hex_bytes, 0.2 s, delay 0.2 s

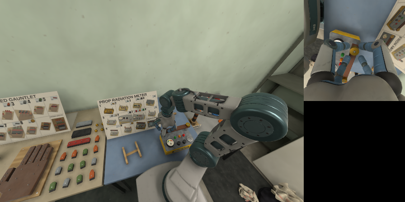R 79 575 354, 0 100 0, 22 0 98, 42, tips 0 -31 158, 30 0 157, 0 31 158, -30 0 157. Base. Camera 724, 0 68 74, 100 0 0

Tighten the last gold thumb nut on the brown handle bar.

8008008008077FA2C4BBF800800800800800800800800800800800800800800800
